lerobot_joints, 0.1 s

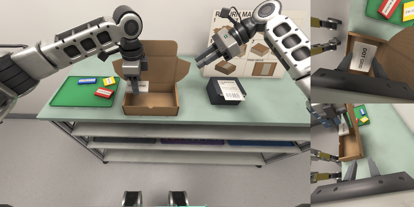R joints 61 39 -41 75 100 -90 -60, 533 -169 172, 2 71 -71, 100 -3 0, 32. L joints 77 22 -73 91 78 -102 -26, 461 67 118, 0 0 -100, 100 -3 0, 57. Torso joints 428. Base. Head 0 52. Camera 116 0 444, 62 0 -78, 0 -100 0
{"right_j1.pos": 61.3, "right_j2.pos": 38.6, "right_j3.pos": -41.2, "right_j4.pos": 75.0, "right_j5.pos": 99.9, "right_j6.pos": -89.7, "right_j7.pos": -59.9, "right_grip.pos": 29, "left_j1.pos": 76.8, "left_j2.pos": 22.1, "left_j3.pos": -73.0, "left_j4.pos": 90.7, "left_j5.pos": 77.9, "left_j6.pos": -101.8, "left_j7.pos": -26.1, "left_grip.pos": 52, "t1.pos": 427.6, "forward.pos": 0.0, "left.pos": 0.0, "turn_left.pos": 0.0, "pan.pos": -0.1, "tilt.pos": 51.6}

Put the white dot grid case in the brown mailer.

{"right_j1.pos": 61.3, "right_j2.pos": 38.6, "right_j3.pos": -41.2, "right_j4.pos": 75.0, "right_j5.pos": 99.9, "right_j6.pos": -89.6, "right_j7.pos": -59.9, "right_grip.pos": 29, "left_j1.pos": 77.0, "left_j2.pos": 12.3, "left_j3.pos": -74.9, "left_j4.pos": 83.4, "left_j5.pos": 76.0, "left_j6.pos": -100.0, "left_j7.pos": -23.4, "left_grip.pos": 43, "t1.pos": 427.4, "forward.pos": 0.1, "left.pos": -0.1, "turn_left.pos": 0.0, "pan.pos": 0.0, "tilt.pos": 51.6}
